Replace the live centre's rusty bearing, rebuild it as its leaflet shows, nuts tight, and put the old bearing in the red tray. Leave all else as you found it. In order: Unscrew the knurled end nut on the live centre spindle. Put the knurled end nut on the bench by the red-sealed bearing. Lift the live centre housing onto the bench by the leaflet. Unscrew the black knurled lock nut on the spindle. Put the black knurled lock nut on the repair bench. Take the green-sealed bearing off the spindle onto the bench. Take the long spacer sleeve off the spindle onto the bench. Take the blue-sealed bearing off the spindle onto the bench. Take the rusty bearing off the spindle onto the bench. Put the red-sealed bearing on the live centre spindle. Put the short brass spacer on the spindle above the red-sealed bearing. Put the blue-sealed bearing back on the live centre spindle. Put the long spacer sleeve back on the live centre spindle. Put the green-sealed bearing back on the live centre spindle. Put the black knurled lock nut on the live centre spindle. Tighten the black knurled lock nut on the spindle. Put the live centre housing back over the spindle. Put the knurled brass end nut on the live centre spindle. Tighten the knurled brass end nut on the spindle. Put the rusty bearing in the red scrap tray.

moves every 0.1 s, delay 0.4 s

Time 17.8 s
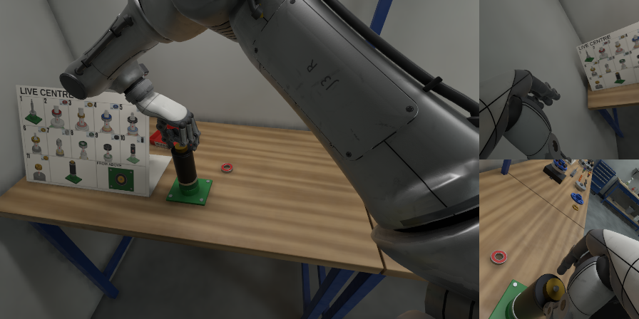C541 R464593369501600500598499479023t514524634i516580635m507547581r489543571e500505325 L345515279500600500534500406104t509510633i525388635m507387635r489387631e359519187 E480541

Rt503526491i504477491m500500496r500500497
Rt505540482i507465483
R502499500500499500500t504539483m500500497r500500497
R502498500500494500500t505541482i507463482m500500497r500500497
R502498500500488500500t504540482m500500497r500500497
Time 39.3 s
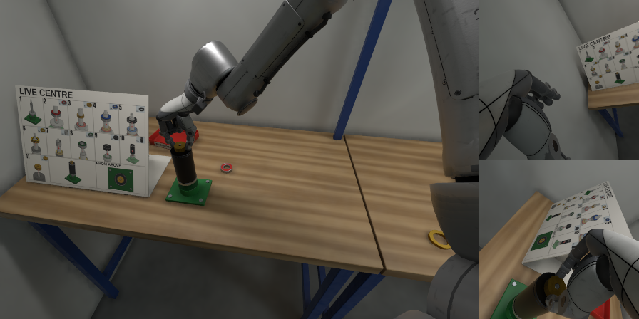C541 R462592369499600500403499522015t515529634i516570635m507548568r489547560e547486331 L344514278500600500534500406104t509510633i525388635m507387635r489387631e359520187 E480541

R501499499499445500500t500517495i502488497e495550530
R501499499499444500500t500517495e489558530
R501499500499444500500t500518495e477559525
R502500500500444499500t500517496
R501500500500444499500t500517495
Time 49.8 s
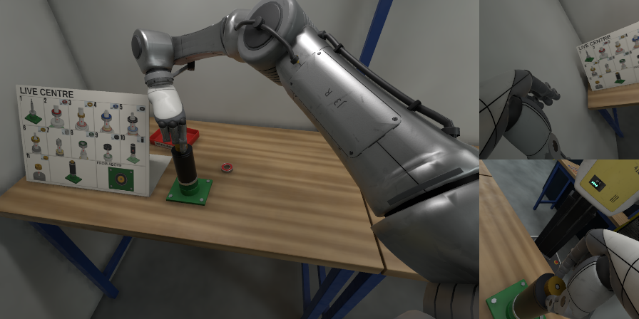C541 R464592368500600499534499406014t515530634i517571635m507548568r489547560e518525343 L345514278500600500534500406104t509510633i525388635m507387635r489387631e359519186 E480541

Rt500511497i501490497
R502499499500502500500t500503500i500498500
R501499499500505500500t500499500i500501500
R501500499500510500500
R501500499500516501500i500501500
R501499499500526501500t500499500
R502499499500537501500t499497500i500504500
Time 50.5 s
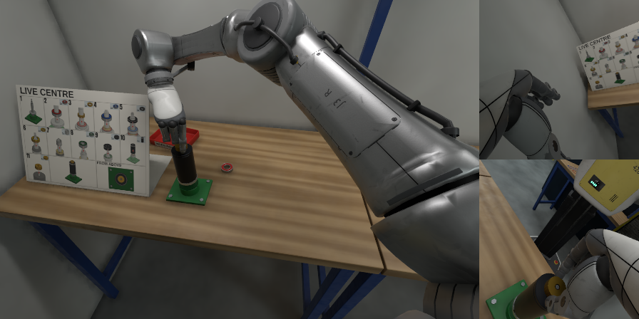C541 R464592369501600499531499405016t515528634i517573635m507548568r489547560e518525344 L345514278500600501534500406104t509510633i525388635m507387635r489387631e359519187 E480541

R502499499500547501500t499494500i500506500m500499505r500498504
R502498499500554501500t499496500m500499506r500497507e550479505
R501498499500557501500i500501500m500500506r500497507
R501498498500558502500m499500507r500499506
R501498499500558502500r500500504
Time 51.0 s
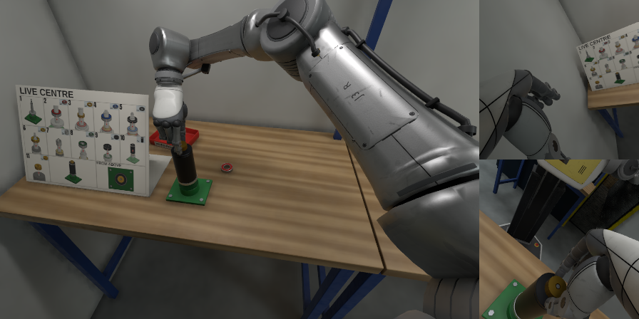C541 R463593368501600500480500402022t514525634i517577635m507548569r489546561e532522347 L345514278500600501534500406104t509510633i525388635m507387635r489387631e359519186 E480541

R501497499500557502500m500500504r500500503
R501497499501557502500m500500502
R500498498501557501500
R500498498501558501500
R498496499501552502500
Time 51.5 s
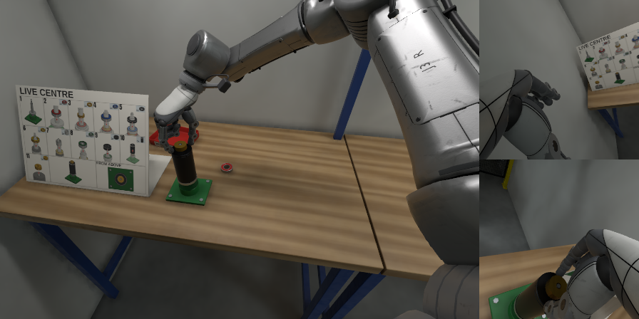C541 R463593368501600499406501465024t514522634i517578635m507547579r489544570e555508345 L344514278500600501534500406104t509510633i525388635m507387635r489387631e359520186 E480541

R500496500502537502500e471466475
R503499501502524500500e480482484
R507502501501517499500
R505501501501515499500
R502498500501515500500e485493492
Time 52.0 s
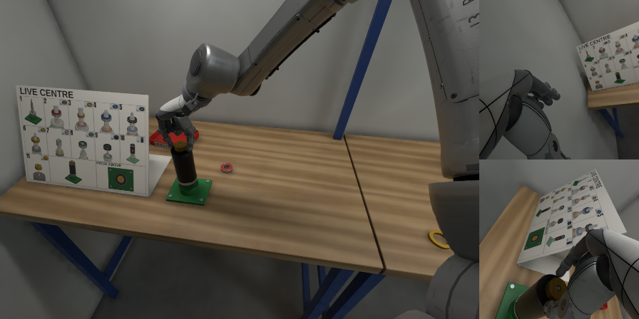C541 R461592369498600499414499551024t514522634i517578635m507547580r489544571e548486332 L344515279500600500534500406104t509510633i525388635m507387635r489387631e359520187 E480541

R501499499501515499500e486494494
R501499499501515499500
R501499499501524500500e482496494
R501499500501540500500e476501495
R501499500500551500500e473509501
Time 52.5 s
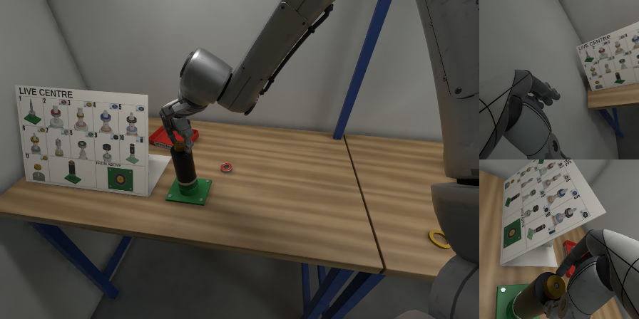C541 R462592369499600499432500573024t514522634i517578635m507547580r489544571e542482327 L344514279500600500534500406104t509510633i525388635m507387635r489387631e359519187 E480541

R502501498500556499500e472519509
R502501498500557498500e463520506
R502501498500557498500
R501499498500557498500
R501499497500557499500
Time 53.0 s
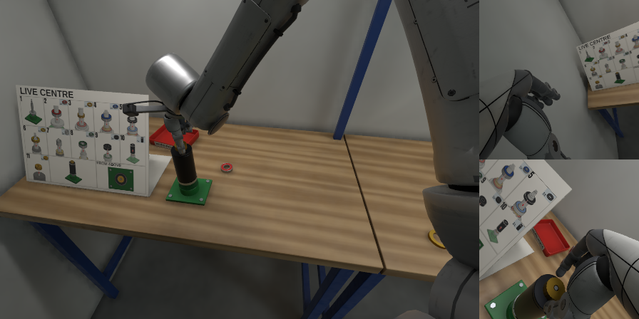C541 R462592370498600500496500600024t514522634i517578635m507547580r489544571e533484327 L345514279500600501534500406104t509510633i525388635m507387635r489387631e359519187 E480541

R501499498500557499500e456525495
R501500499500556499500
R500500499499557499500
R501500499499557499500e472536505
R501500499499545499500e474527499
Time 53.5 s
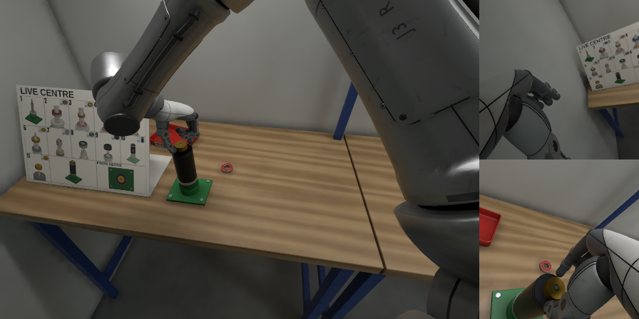C541 R464592370499600500583501556024t514522634i517578635m507547580r489544571e513493325 L345514279500600501534500406104t509510633i525388635m507387635r489387631e359519187 E480541

R501499499500523499500
hold
hold
hold
hold
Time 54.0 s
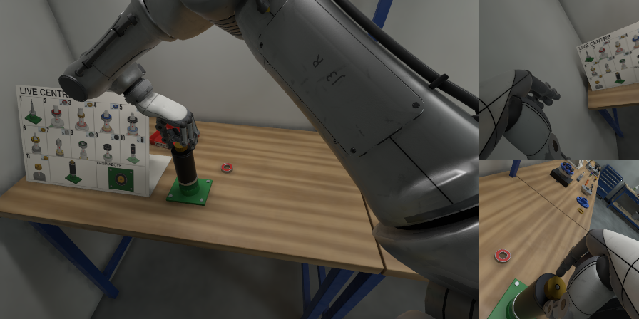C541 R464593369500600500598500479024t514522634i517578635m507547580r489544571e501504325 L345515279500600500534500406104t509510633i525388635m507387635r489387631e359520186 E480541

Rt500502500i499499500
Rt501506500i499495500
Rt502509500i500492500
Rt501505500
Rt500499500i500495500
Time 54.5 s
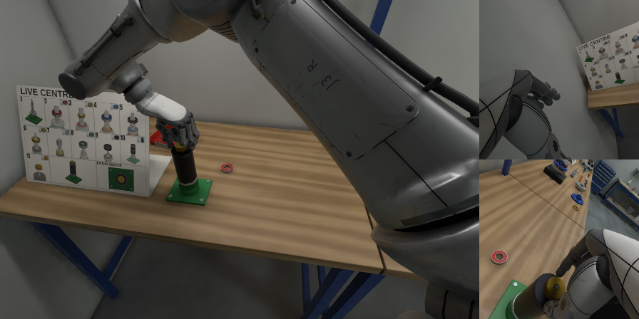C541 R464593369501600500598499479024t514523634i517578635m507547580r489544571e500505325 L345515279500600500534500406104t509510633i525388635m507387635r489387631e359519187 E480541

Rt500503499i500497499
Rt501511497i501491497m500500498r500500498
Rt502518496i502486496m500500496r500500497
R501499499500499500500t502519495i502484495r500500497
R501499499500492500500t501518495m500500497r500500497
R502499499500484500500t501517495m500500497r500500497
R502499499500474501500t501517495m500500497r500500497e503487493
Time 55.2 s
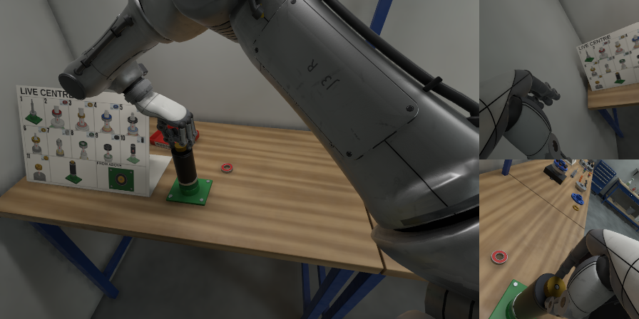C541 R464593369501600500598499479014t515529634i517571635m507547578r489544569e500505325 L345515279500600501534500406104t509510633i525388635m507387635r489387631e359519187 E480541

R502499499500464501500t501517496m500500497r500501497
R502498499500454500500t501517496m500500497r500501497
R502498499500448500500t501517496m500500497r500501497
R502499499501445501500t501517495m500500497e526471495
R502499499501443501500t501517495m500501497r500501498
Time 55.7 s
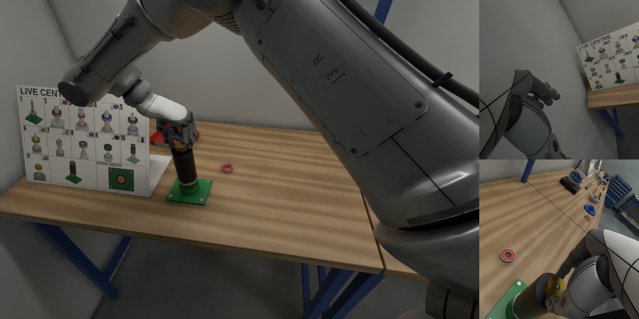C541 R464593369500600500600500507013t515530634i516571635m507547573r489544565e503498323 L345514279500600500534500406104t509510633i525388635m507387635r489387631e359519187 E480541

R502499499500443501500t501517495e547485514
R502499499499443501500t501517495m500501499r500501499e563501530
R502499499500443501500t501516495e569511534
R502499499500443502500t501516496e571520533
R502499499499443502500t501516496e569525529
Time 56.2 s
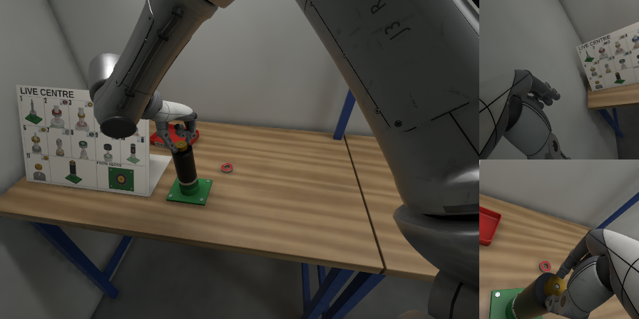C541 R463593370501600500553499585014t515530634i516571635m507548568r489546561e519486323 L345514279500600501534500406104t509510633i525388635m507387635r489387631e359519187 E480541

R502499499499443502500t501516496
R501499500499444502500t500515496e541512509
R501499500499446502500t500515496e515495497
R501498500500461502500t500515495i503483495
R501499500500477502500t500515495
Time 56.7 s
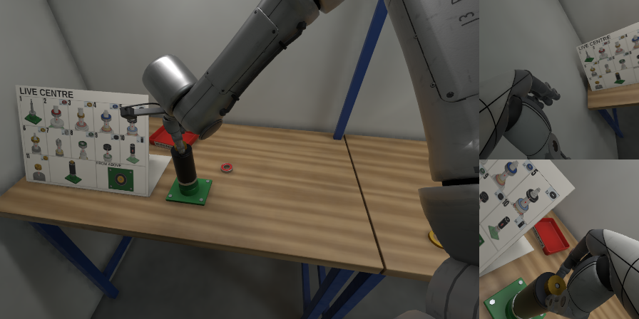C541 R462593369501600500456500590014t515530634i516572635m507549568r489546560e552493337 L345514279500600501534500406104t509510633i525388635m507387635r489387631e359520186 E480541

R502499500499486501500t500516495
R502499499499488500500t500516496
R501499499500488500500t500516496
R501498499500488501500t500516496
R500497499500488501500t500517496e491502500
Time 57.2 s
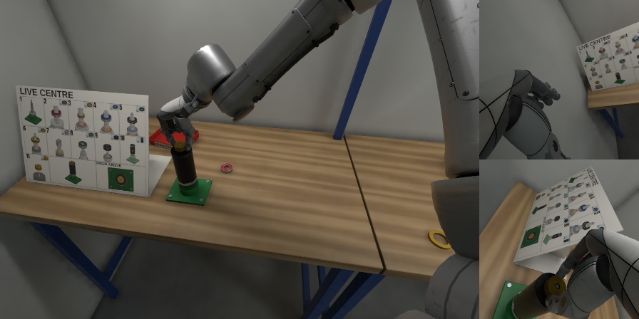C541 R462593369500600500408500538014t515530634i516571635m507549568r489546560e553490334 L344515279500600501534500406104t509510633i525388635m507387635r489387631e359520187 E480541

R501498499500488500500t500516496e502510507
R503500499500486500500t500519495i502486496
R502499499499472500500t500518495i502485496e496516512
R501499498500455500500t500517495e495531521
R501499499500445500500t500517495e495547529
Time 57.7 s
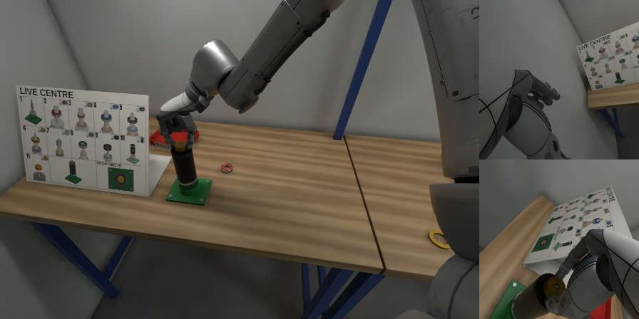C541 R462592369499600500402499519015t515529634i517570635m507549568r489546560e548488332 L345514279500600501534500406104t509510633i525388635m507387635r489387631e359519187 E480541

R502499499499443500500t500517495e491557531
R502499499499444500500t500518495e482561528
R502499500499444500500t500518495e467557520
R502500500499444499500t500517495
R502500500499444499500t500517495
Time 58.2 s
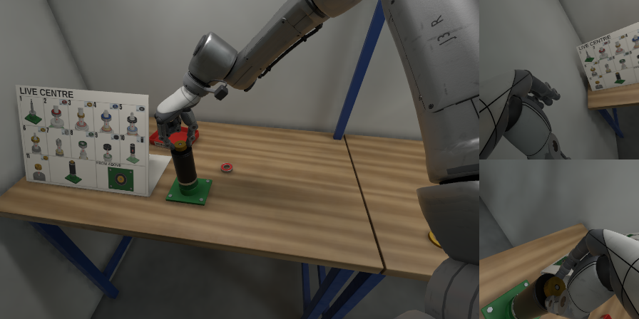C541 R462592368499600501412500453015t515529634i516570635m507549568r489546560e547504342 L344514279500600501534500406104t509510633i525388635m507387635r489387631e359519186 E480541

R501499499500443499500t500516496i503483495
R501499499500445499500t499516496
R501496499500463499500t499516496
R501494498t500516496
R502495499t499516495
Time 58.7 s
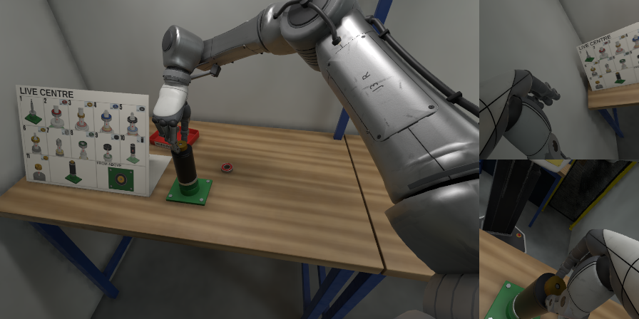C541 R464592369499600499492499400014t515530634i516572635m507549568r489546560e526523346 L345514278500600501534501406104t509510633i525388635m507387635r489387631e359520187 E480541

R502498499500500500500t499516495
Rt499516495
Rt499516496
R502498498t499516496
R502490499t499516496
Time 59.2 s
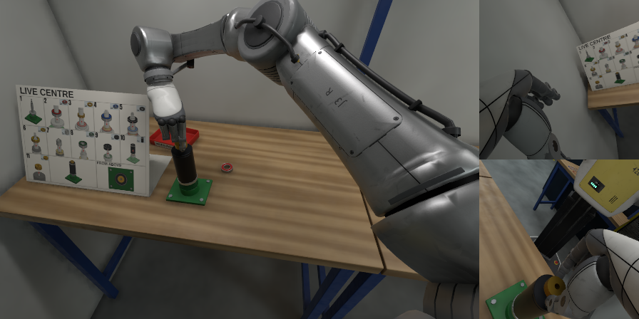C541 R463591369500600499534499406014t515530634i516571635m507549568r489546560e518525344 L345514278500600500534500406104t509510633i525388635m507387635r489387631e359519187 E480541

R504482500500502500500t499517495
R512481502500514500500t499517495e514488502
R522486504500528500500t499516495
R530496508500540501500t499516496
R533508509500546501500t499516496
